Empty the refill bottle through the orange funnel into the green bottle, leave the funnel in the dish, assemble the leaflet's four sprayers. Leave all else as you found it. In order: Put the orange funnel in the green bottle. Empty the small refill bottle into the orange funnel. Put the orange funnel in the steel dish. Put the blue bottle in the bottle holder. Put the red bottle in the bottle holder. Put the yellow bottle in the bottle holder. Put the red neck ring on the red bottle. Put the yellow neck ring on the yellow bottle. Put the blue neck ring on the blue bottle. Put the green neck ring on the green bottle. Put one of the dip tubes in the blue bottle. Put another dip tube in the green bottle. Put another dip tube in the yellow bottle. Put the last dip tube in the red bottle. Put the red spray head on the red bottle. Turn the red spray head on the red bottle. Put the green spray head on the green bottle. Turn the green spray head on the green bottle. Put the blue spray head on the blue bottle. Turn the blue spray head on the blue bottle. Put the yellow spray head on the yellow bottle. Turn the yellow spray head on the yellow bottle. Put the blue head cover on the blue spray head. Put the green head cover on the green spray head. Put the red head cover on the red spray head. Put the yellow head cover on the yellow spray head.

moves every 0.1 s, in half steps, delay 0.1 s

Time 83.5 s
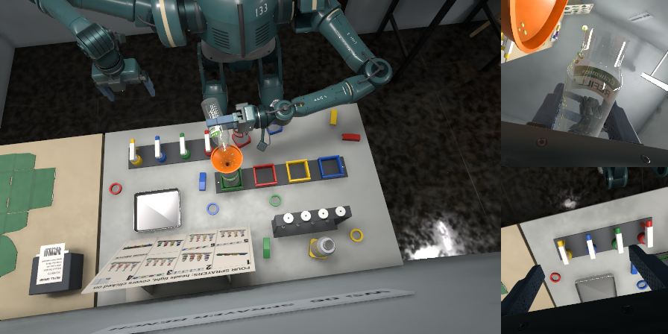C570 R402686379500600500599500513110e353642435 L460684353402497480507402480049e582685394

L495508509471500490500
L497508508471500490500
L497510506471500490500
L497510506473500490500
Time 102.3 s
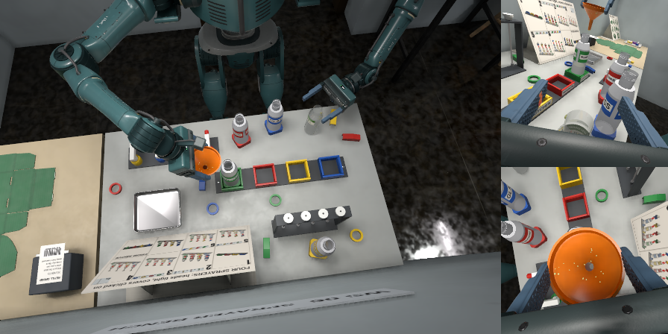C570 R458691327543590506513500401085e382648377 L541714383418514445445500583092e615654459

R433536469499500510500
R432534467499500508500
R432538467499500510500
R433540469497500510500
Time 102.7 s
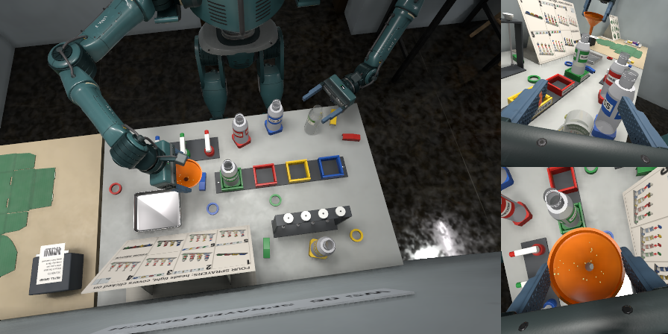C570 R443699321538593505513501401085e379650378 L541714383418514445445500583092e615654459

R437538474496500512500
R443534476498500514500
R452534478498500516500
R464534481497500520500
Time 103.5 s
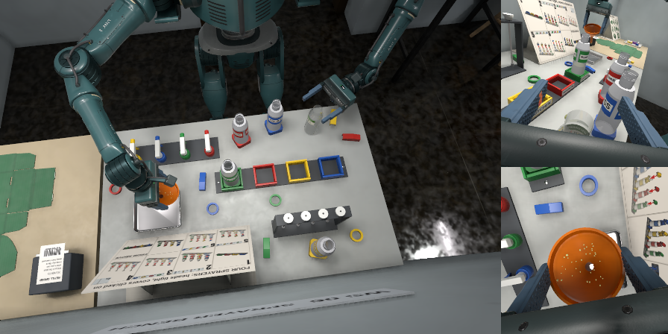C570 R425714312512599502513501401085e382652377 L541714383418514445445500583092e615654459

R487532494496500528500
R487532494496500528500
R483530492496500528500
R483530492497500526500
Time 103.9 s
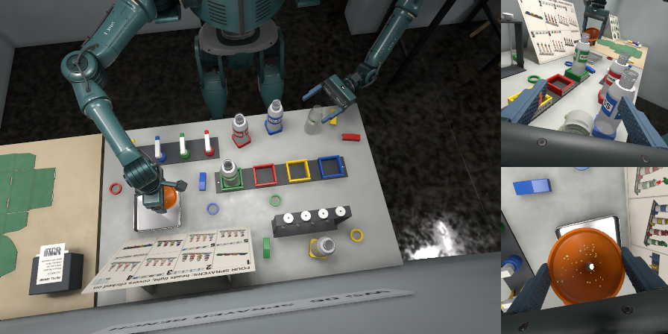C570 R422721311493600499513500401085e386653374 L542714383418514445445500583092e615654459

R485532494497500526500
R485532494496500528500
R485530494494500528500
R487528492494500528500
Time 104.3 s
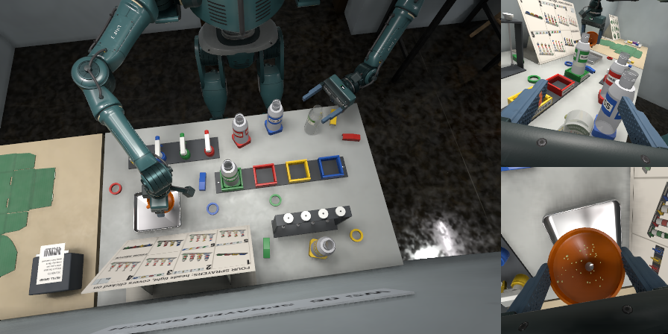C570 R418727309473596497513500401085e392654371 L541714383418514445445500583092e615654459

R485528494496500528500
R485528494497500526500
R487530492497500524500
R489530493497500522500
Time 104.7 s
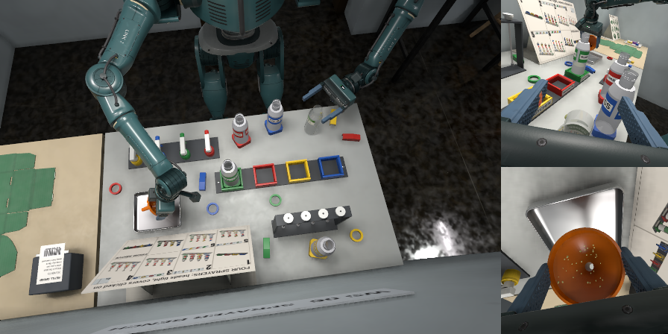C570 R415734308455589494513500401085e399657369 L541714383418514445445500583092e615654459

R493530495498500518500
R494530497498500512500
R496532499499500506500
R498530498
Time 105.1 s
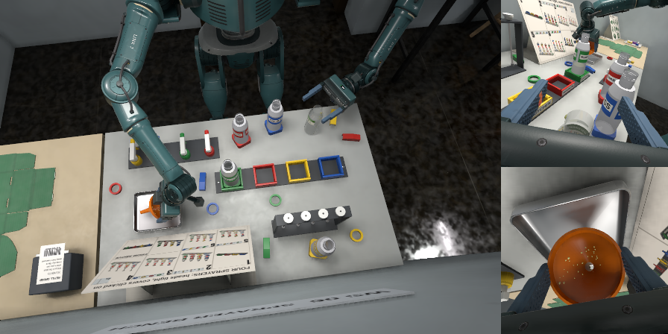C570 R413740307445583493513500401085e406662368 L541714383418514445445500583092e615654459

R500526498
R502520500
R500512502
hold
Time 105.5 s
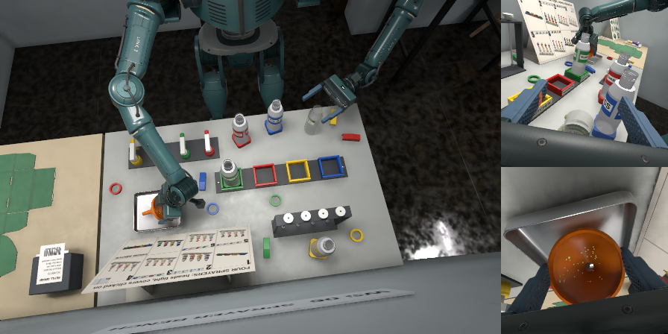C570 R413745307445583493513500401085e409665368 L541714383418514445445500583092e615654459

hold
hold
R500502500
hold
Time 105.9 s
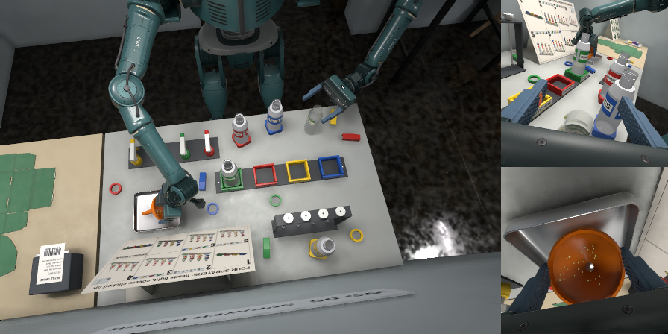C570 R413745307445583493513500401085e408666368 L541714383418514445445500583092e615654459

R500504500
R500506500
R500508500
R500500500
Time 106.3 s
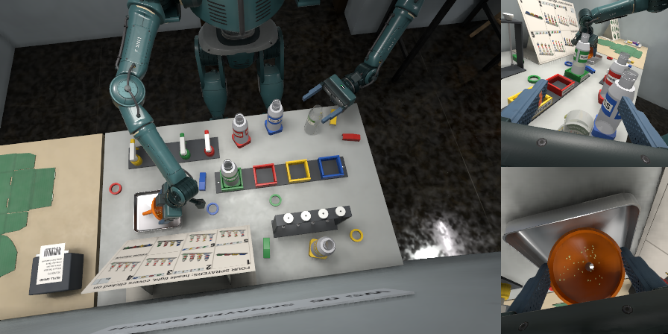C570 R413746307445583493513500401086e409666368 L542714383418514445445500583092e615654459

hold
hold
hold
hold
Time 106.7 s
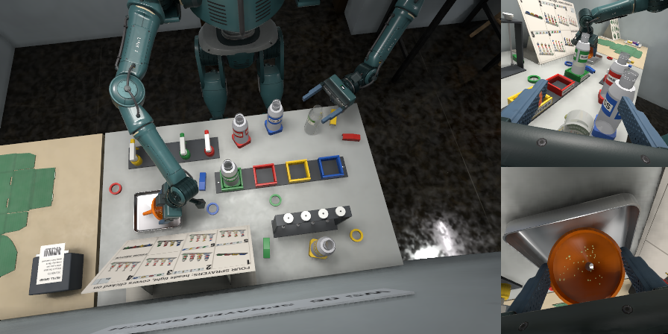C570 R413746307445583493513500401086e409666368 L541714383418514445445500583092e615655459

hold
R500500500500500500518
hold
hold
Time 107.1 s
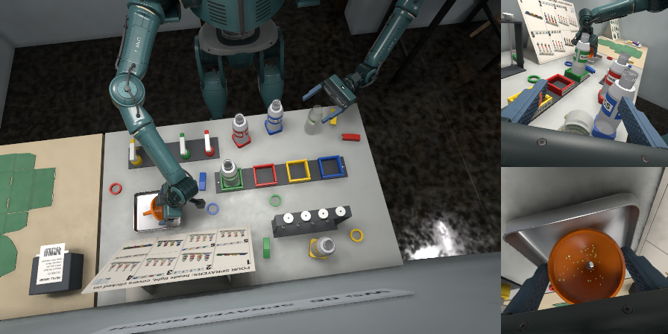C570 R413746307445583493513500401096e409666368 L541714383418514445445500583092e615654459

hold
hold
hold
R502498500 L500498498502500498494
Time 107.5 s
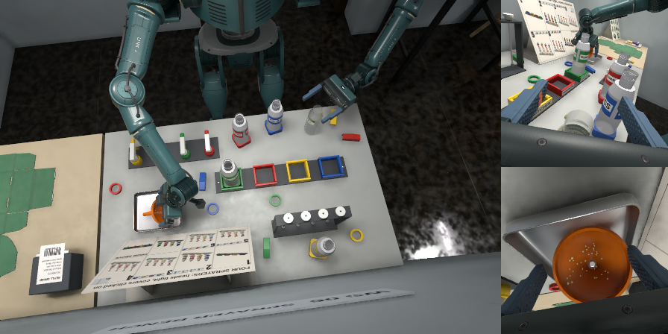C570 R413746307445583493513500401104e409666368 L541714383418514445445500583092e615654459

R502496500500500502505 L501494496503500494500
R504494501 L499486494505502491491
R504494501500500500507 L499482490508502487500
R506492501 L500476486512502481494
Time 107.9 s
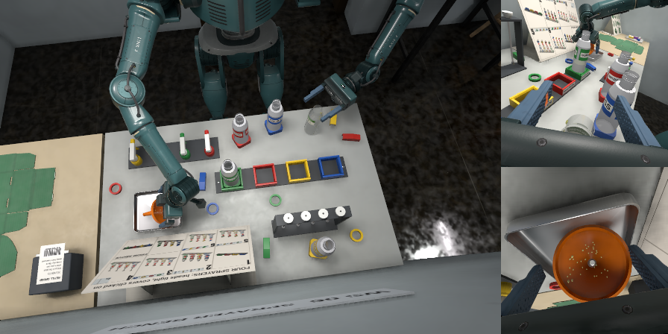C570 R414745307444583493513500401110e409666368 L541712381418520446445500584080e615653461

R508490501 L502472484515502478500
R508486501 L502470484515502476495
R508482501 L502470484515502476493
R510478501 L498470484515502476500
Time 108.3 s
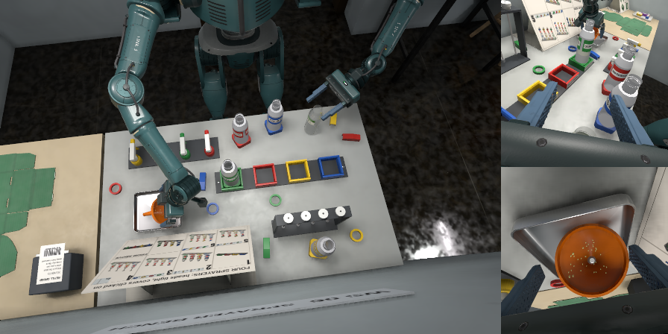C570 R415743307445583493513500401110e409665367 L541706378422538451447500585067e615650464

R514476502 L496472487517502474500
R518472500 L489478491518502472500
R520466501 L484484496518502470500
R521462507500498498496 L480490501518502470495
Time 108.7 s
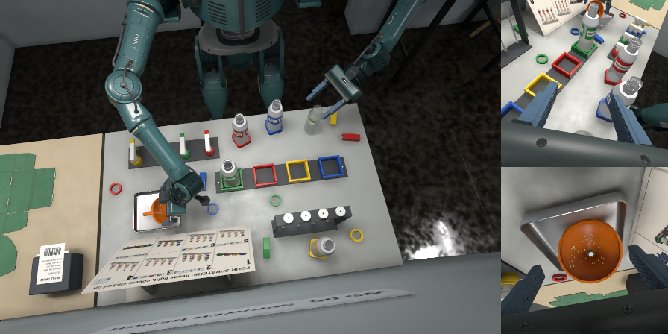C570 R419737307445583493513500401110e409662367 L540701376430558458449501586067e615650462

R518458514501498494500 L473496507518502470500
R515456522504496488496 L466500512518502470500
R516456528506494485500 L464502513518500468500
R515454536507492479496 L464504515516500468496
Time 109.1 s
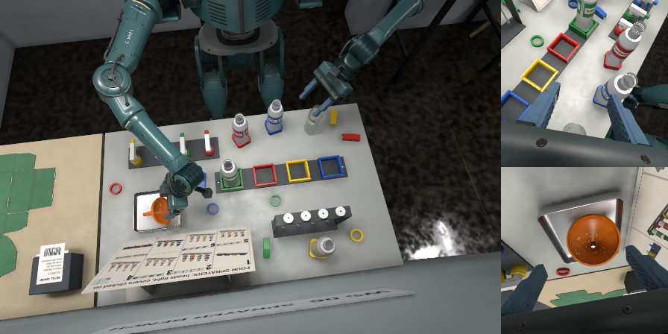C570 R423728311450586493515501401102e404656367 L534700378445577468450501587062e615651452

R512450544507492475500 L466504516516502470500
R507448551508490471496 L465504518518502470497
R509448554510490471500 L465502518518502470500e467490399
R513450556510488473496 L465500518518502470500
